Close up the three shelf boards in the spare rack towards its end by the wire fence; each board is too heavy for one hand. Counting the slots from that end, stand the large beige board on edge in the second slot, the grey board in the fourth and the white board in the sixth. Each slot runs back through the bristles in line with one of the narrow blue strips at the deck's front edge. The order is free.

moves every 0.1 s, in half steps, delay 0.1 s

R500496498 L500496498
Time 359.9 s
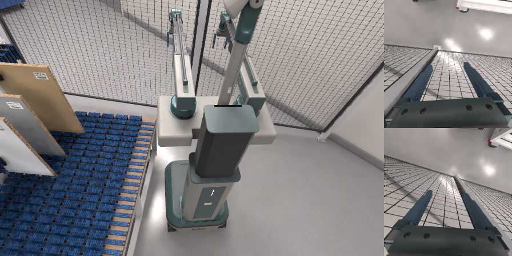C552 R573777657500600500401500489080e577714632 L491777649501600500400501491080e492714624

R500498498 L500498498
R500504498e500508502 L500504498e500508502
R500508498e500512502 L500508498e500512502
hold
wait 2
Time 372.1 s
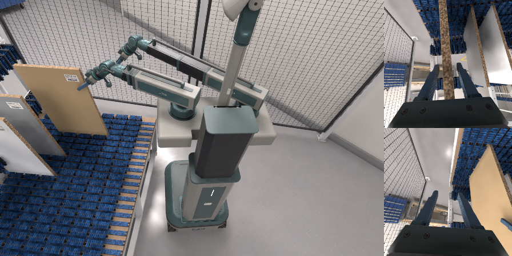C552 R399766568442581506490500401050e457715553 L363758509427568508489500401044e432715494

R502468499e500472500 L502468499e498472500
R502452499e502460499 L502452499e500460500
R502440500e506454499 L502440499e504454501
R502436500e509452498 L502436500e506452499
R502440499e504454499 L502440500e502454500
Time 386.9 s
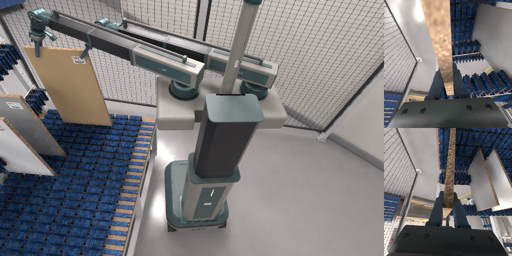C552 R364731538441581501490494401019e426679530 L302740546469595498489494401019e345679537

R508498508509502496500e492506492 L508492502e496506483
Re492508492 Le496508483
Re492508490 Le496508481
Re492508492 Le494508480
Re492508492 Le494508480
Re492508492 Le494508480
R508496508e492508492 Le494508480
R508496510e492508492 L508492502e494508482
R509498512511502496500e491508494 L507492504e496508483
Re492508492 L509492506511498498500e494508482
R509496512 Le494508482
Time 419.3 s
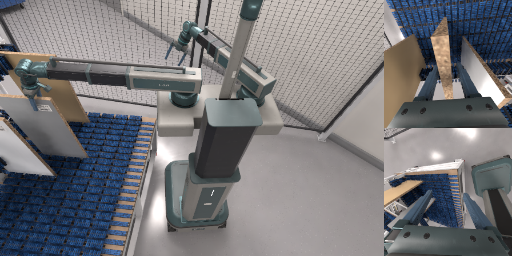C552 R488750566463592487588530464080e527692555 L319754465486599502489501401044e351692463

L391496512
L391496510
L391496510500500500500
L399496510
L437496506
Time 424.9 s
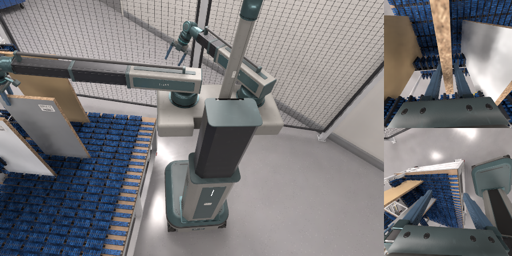C552 R488750566463592487588530464080e527692555 L286754469484599501490500400027e321692467

L483492502
hold
L502496499500500500472
L502496499
hold
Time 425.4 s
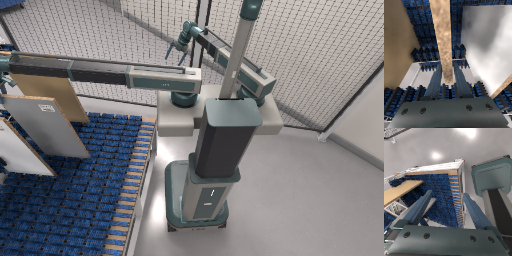C552 R488750566463592487588530464080e527692555 L282754469479598502490500400027e320692467

hold
hold
hold
hold
hold
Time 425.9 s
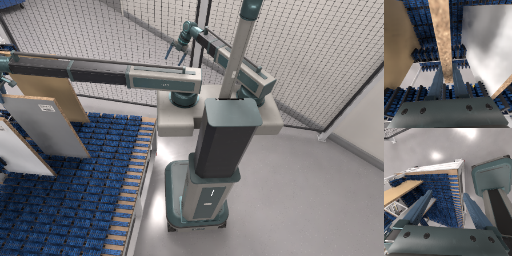C552 R488750566463592487588530464080e527692555 L282754469479598503489501401019e320692466

L509496498
L515496497
L524496495
L534494494
L543494493
L551496493
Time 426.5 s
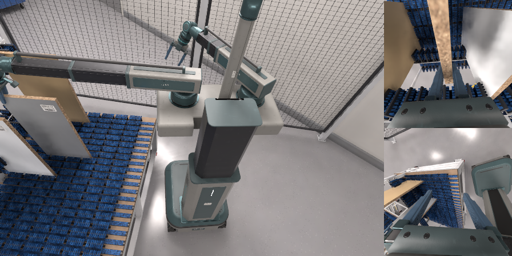C552 R488750566463592487588530464080e528692555 L286753469478598503490501401019e325692466

L557496493
L561496492
L565496493
L568496491
L570496492
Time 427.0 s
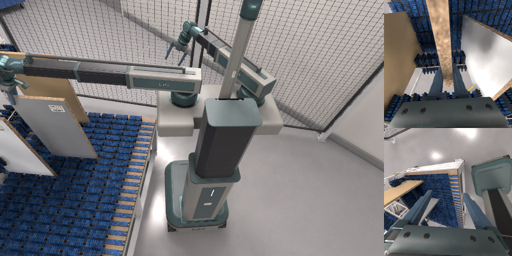C552 R488750566463592487588530464080e527692555 L299753467478598503490501400019e338692465

L568496491
L563496492
L555498492
L545498494
L536496496
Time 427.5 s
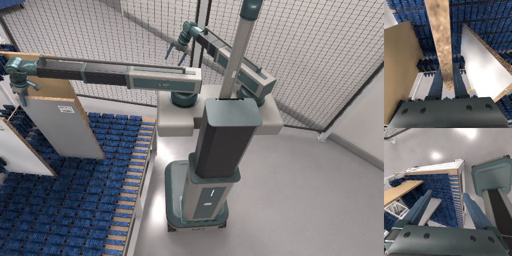C552 R488750566463592487588530464080e527692555 L312753466478598503490501401019e350692464

L524496495
L515496497
hold
hold
L517496498
L523496497
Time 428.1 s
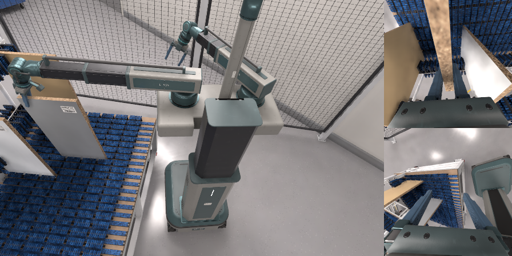C552 R488750566463592487588530464080e527692555 L314753466478598503490501400019e352692464

L534496496
L540496495
L549496493
L557496493
L565496493
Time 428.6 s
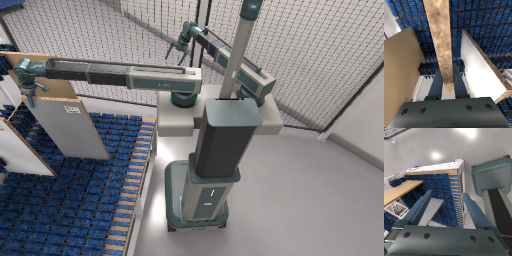C552 R488750566463592487588530464080e527692555 L322753465478598503490501400018e361692463

L572496492
L578496491
L582496492
L582496490
L582498490
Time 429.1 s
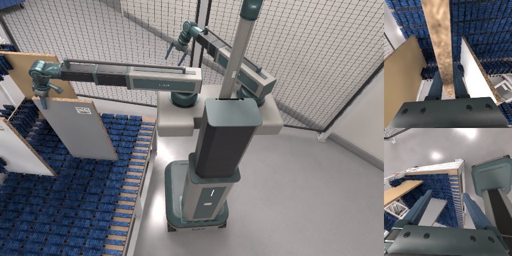C552 R488749566463592487588530464080e527692555 L339753463478598503490501400019e377692462

L578500491
R498500500 L490500500500500502500
hold
hold
hold
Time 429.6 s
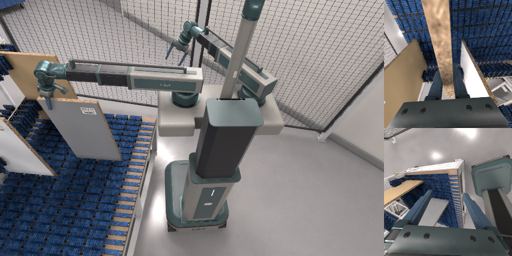C552 R489749566463592487588531464080e527692555 L342753463480598503490501400019e379692461

L490500500
R498498500 L498500500500500498500
hold
hold
hold
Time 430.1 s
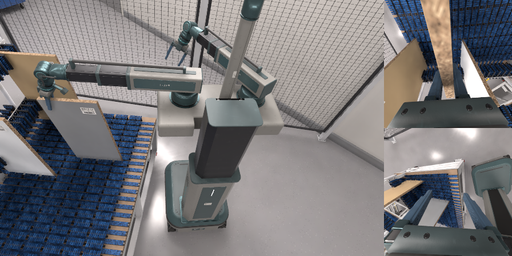C552 R488749566463592487588530464080e527692555 L341753463480598503490501400019e379692461

hold
L502498500500500500500
hold
L500498500
hold
L502496500
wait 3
L502496499500500500514
L502496499500500500509
hold
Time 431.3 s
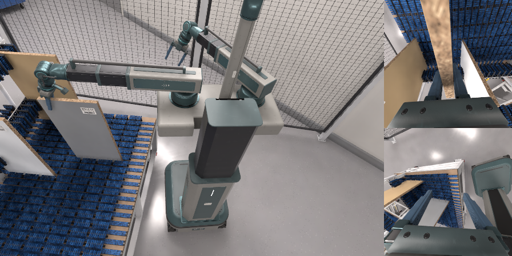C552 R488749566463592487588530464080e527692555 L342753463479598503490501400019e379692461

hold
L502496500
hold
hold
hold
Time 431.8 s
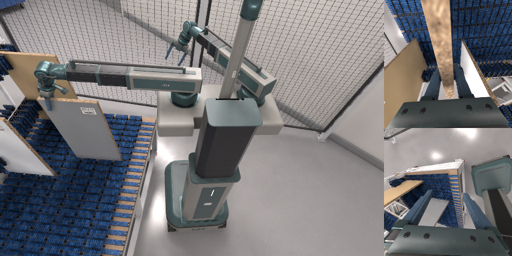C552 R488749566463592487588530464080e528692555 L342753463479598503490501400028e379692461

R502496500 L502494499
R502486500e498488500 L502484499e500488500
R502470499e498472500 L502468499e500472500
R502458499e498460500 L502456499e500460500
R502454499e498458500 L502454499e500458500
R502464500e498466500 L502462500e500466500
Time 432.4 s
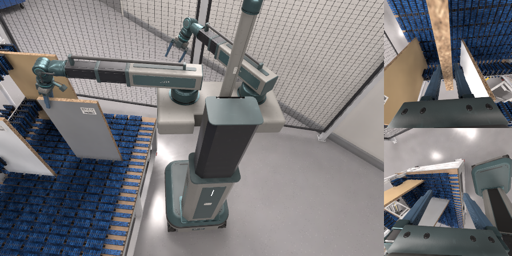C552 R488742566463592487588530464080e527685555 L342746463479598503490501400028e380685461

L502480500
hold
R502500499
hold
hold
L492498500499500494500
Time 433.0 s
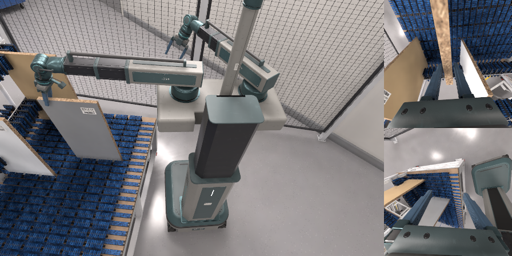C552 R488740566463592487588530464080e528683555 L342744463479598503490501400028e380683461

L482502500497500485500
L475502500498500481500
L477502503498500481500
L479498503498500481500
L481498502498500481500
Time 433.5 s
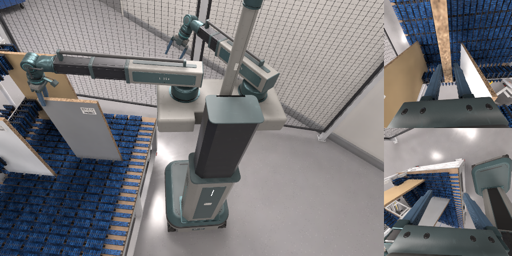C552 R488740566463592487588530464080e528683555 L336745463493600501490500401028e364683463

L488496499
L496496499499500496500
hold
L504494501500500500472
hold
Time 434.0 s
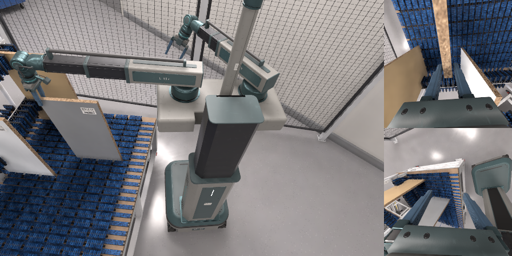C552 R488740566463592487588530464080e528683555 L334746464500600500490500401028e359683463

hold
hold
hold
hold
hold
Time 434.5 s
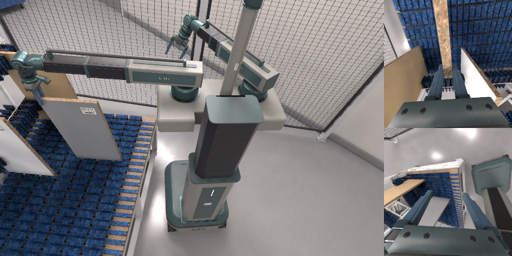C552 R488740566463592487588530464080e528683555 L334746464500600501490501401019e359683463

hold
L507496497
L515496497
L526496496
L538494494
L548494495
R502496499 L557494495
L563494492
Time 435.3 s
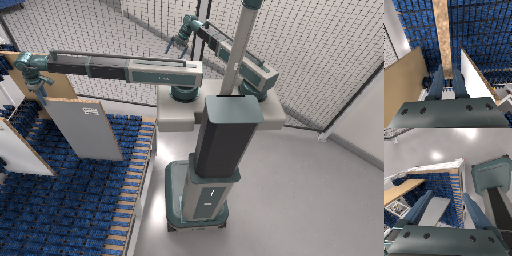C552 R488740566463592487588530464080e528682555 L340746463499600501490501401018e367682462

L570496492
L576498491
L582500490
R498498500 L490500500500500500500
hold
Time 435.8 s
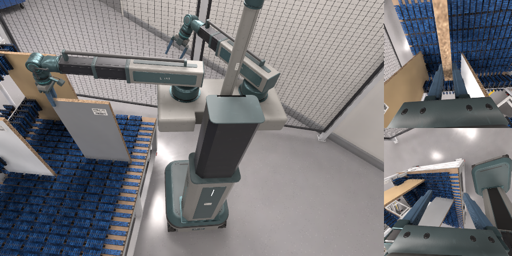C552 R488740566463592487588530464080e527682555 L350745462500600501490501401019e374682462

R502496499
hold
L504494499
L508494500
L513494499
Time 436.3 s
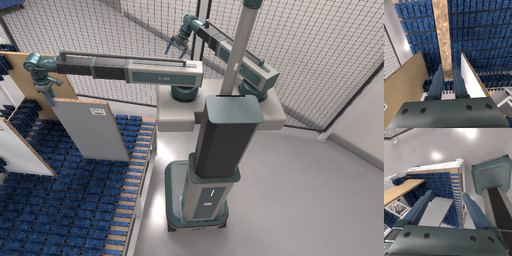C552 R488740566463592487588530464080e528682555 L347745462500600501490501400019e373682462

L519494498498502501500
L528496496
L538496494
L543496493498500500500
R502498500 L547496492
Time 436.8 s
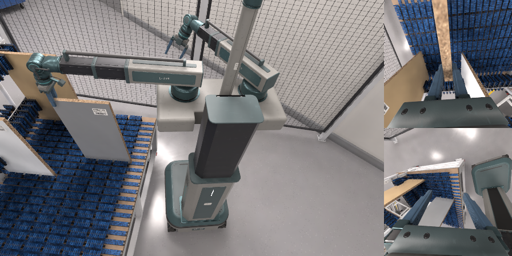C552 R488740566463592487588530464080e528682555 L351745462499600501490501401019e378682461

L549496493
L546496494
L540496495
L530496495
L519496496
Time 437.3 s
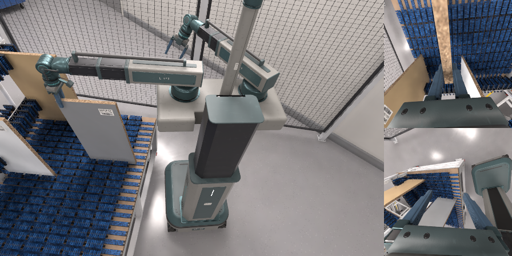C552 R488740566463592487588530464080e527682555 L360745461499600501490501401018e386682461

R502498499 L513496497
hold
hold
L517496496
L524496495
L534496496
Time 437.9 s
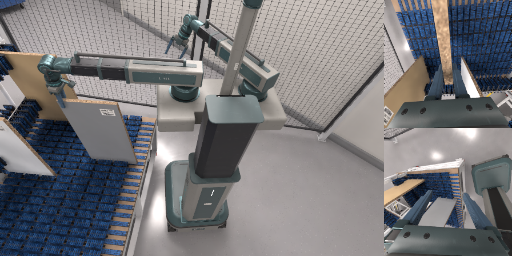C552 R488740566463592487588530464080e527682555 L362745461499600501490501401018e388682461

L540496495
L549496493
L557496493
L565496493
L570496492
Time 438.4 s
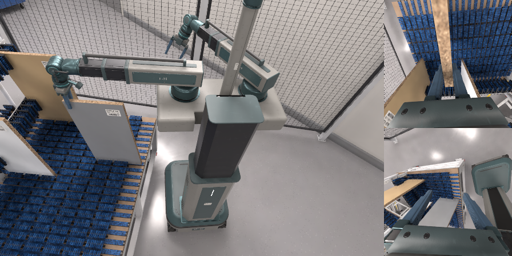C552 R488740566463592487588530464080e527682555 L372745460499600501490501401019e398682460

L570496492
L563496492
L553496494
L540496495
L526496496
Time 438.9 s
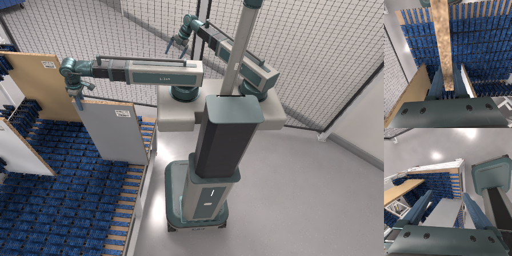C552 R488740566463592487588530464080e527682555 L384745459499600501490501401018e410682459

hold
hold
hold
L502496499500500500500
hold
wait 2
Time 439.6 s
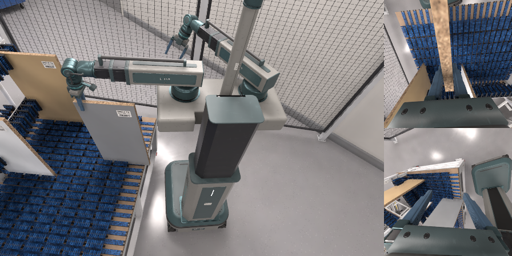C552 R488740566463592487588530464080e527682555 L385745458499600501490501401019e410682459

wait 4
L502496500500500500515
L502496500500500500509
hold
hold
hold
L502498499
hold
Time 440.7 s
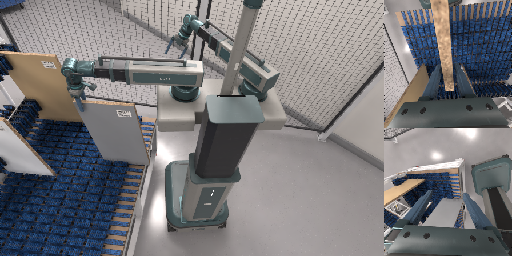C552 R488740566463592487588530464080e527682555 L385745458499600501490501401028e410682459

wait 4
R502502499 L502500500
R502504499 L502504500
hold
R504500501
hold
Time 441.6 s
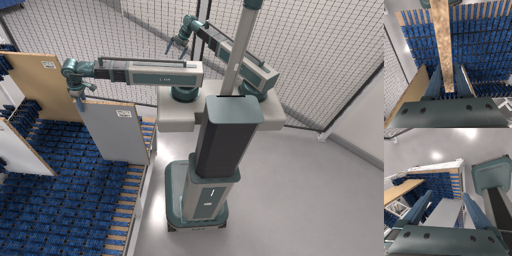C552 R488741566463592487588530464080e527683555 L384746458499600501490501401028e410683459

hold
L502498499
L500498498
L482498500
L460496505500500500472
L462496504
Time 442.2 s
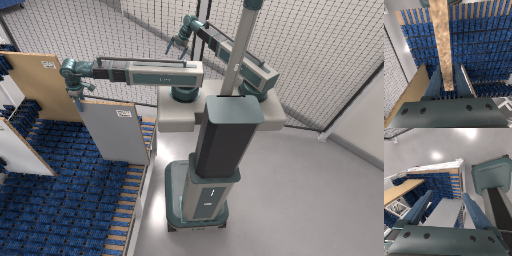C552 R488741566463592487588530464080e527683555 L380746459499600501490501401028e406683459

hold
L502496500
hold
hold
L504496499
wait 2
R502494499 L504494499
R502486499e498490500 L504486499e502490500
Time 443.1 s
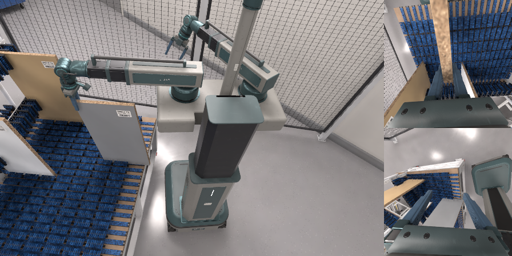C552 R488741566463592487588530464080e528683555 L378746459499600501490501401019e404683459

R502478499e498482500 L504478499e500482500
R502480500e498482501 L502478500e498482501
R502488500 L502486500
hold
R504498499
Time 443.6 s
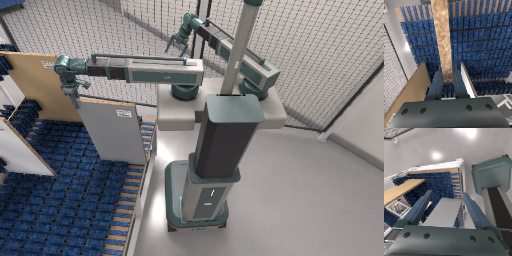C552 R488738566463592487588530464080e527680555 L378743459499600501490501401018e404680459

hold
hold
L506496499
L511496498
L517496498
L523498497
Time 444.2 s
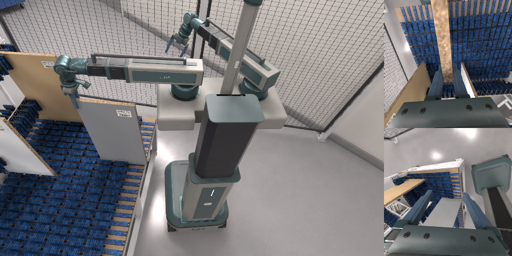C552 R488738566463592487588530464080e527680555 L378743459499600501490501401019e404680459

L530498497
L532498495
L531498497
L528496496
hold
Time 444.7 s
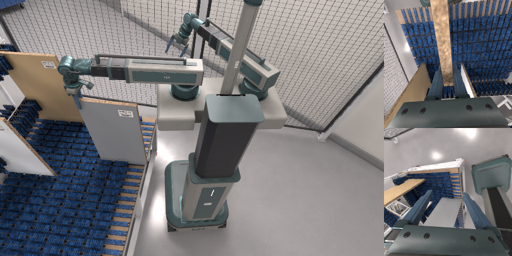C552 R488738566463592487588530464080e528680555 L383743459498600501490501401018e409680459

hold
hold
hold
R502494499 L511492498
R502488499 L511486498
R502486499 L509486498
